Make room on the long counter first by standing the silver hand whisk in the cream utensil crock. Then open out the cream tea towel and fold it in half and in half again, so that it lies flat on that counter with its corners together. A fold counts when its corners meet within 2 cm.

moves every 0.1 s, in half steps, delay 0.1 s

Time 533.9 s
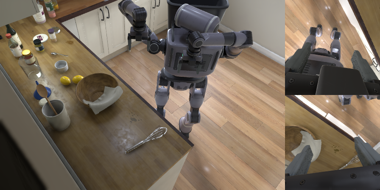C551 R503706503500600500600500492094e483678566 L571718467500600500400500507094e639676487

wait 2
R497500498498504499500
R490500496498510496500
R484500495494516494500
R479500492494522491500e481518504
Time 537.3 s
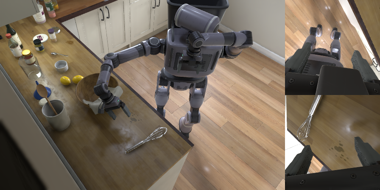C551 R483771424547585477419552526094e462737507 L571718467500600500400500507094e639677487

R540518445524542511500e535482441
R538512448520542513500e535478444
R533506452516540512500e534478450
R528502456511538512500e536476459
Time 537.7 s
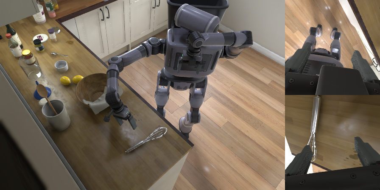C551 R491774412533592480428539557094e470733496 L571718467500600500400500507094e639676487

R523498460508536514500e532476464
R519492462505532515500e533476466
R519490467502528511500e530480472
R513490473501526510500e526482478
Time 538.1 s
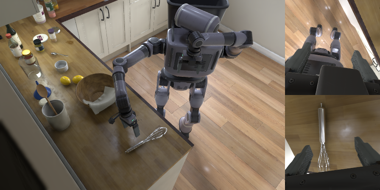C551 R495773405520595478439530573094e475729490 L571718467500600500400500507094e639676487

R509490478499522509500e521484482
R507490481499518509500e518486490
R507492485498512506500e515490488
R505494489500508504500e513492491
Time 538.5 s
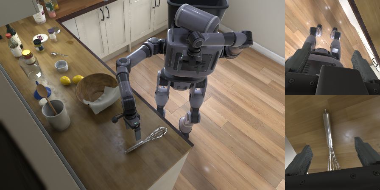C551 R498771400510596476450526582094e481725485 L571718467500600500400500507094e639677487

R502496494499506502500
hold
R500500500
hold
hold
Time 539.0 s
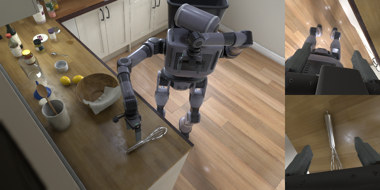C551 R498771400509596475452526584094e482725485 L571718467500600500400500507094e639676487

R501506498500500500495
R500516496500500500479
R502530489500502500500
R502542485500502500460
R503554481499504502460
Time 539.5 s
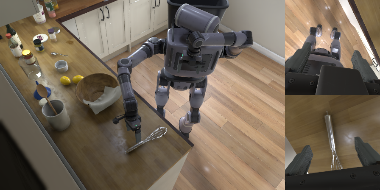C551 R498774398509596475452526584094e482726484 L571718467500600500400500507094e639676487

R502562478499504502472
R503558481500504500500
R501550484
R501540487
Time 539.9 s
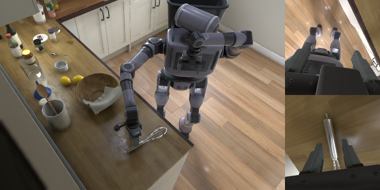C551 R499786394508597475454526585042e487732480 L571718467500600500400500507094e639676487

R504534490
R503526492499500502500
R502516494499500502485
R501508498
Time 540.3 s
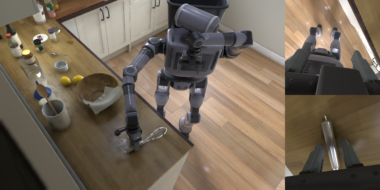C551 R499794392508596475455526585042e490736478 L571718467500600500400500507094e639676487

R500504500500500500466
R500504500
hold
R500504500
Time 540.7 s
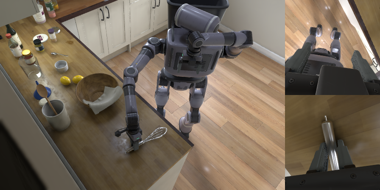C551 R499795392507596475455526585020e491736478 L571718467500600500400500507094e639676487

R500504500500500500490
R500504500500500500490
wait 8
R500492500
R501476503
R498446506
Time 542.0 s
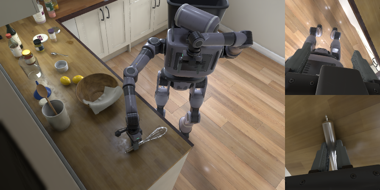C551 R499793392507596474455526585020e490735478 L571718467500600500400500507094e639676487

R497422512
R487408513500502504500
R473408516499502509500
R454414521496504514500
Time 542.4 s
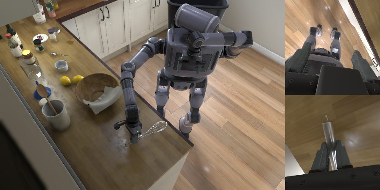C551 R497777394505596474454525585020e487729480 L571718467500600500400500507094e639676487

R437418521495504518500
R427422522496504521500
R424424523495504523500
R423424525494504525500
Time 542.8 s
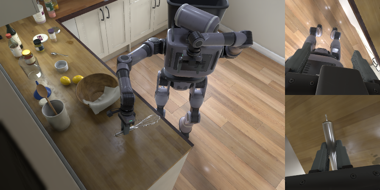C551 R484760399490595471454522586020e482720485 L571718467500600500400500507094e639676487

R421422524494506525500
R422422522494506525500
R424422523494504525500
R423420525492504523500
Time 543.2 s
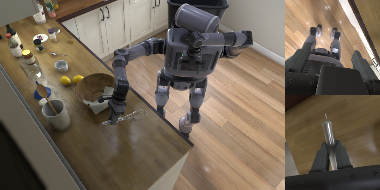C551 R465742404470589466453517586020e477712493 L571718467500600500400500507094e639676487

R423420525494504525500
R421422524493506526500e494468525
R424422523493506526500
R423422525493504526500
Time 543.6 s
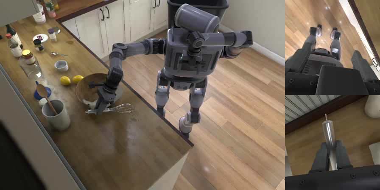C551 R451727409455582463453513587020e475707497 L571718467500600500400500507094e639676487

R420426525494504525500
R412438527493506526500
R405450527491506530500
R399462528491506532500
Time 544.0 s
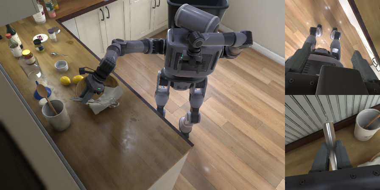C551 R430712415437568461454508589020e472704502 L571718467500600500400500507094e639677487

R398470530491506532500
R398472530491506532500
R396472529490504534500
R395470531490506534500
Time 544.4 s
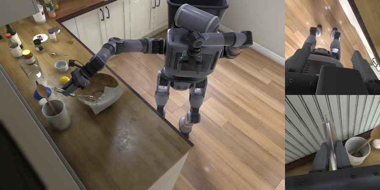C551 R411706421423551461457504590020e468706507 L571718467500600500400500507094e639677487

R397472532491506532500
R400472531491506532500
R404472529491504532500
R417474526492504528500
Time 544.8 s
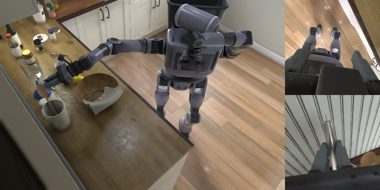C551 R386699428411525462461500592020e465710510 L571718467500600500400500507094e639677487

R432478521493504522500
R455484514497502517500
R474490507498502511500
R489496502
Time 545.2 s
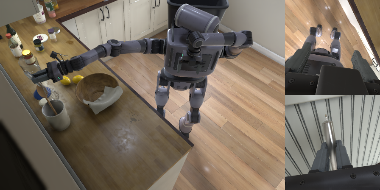C551 R375696432408513463463498593020e465711509 L571718467500600500400500507094e639677487

R498498499499500502500
hold
hold
R500506500
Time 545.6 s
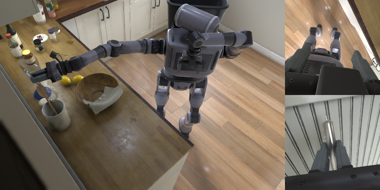C551 R375696432408512464463498593020e465711508 L571718467500600500400500507094e639677487

R501514498
R505530496
R508542495e485510519
R509556494
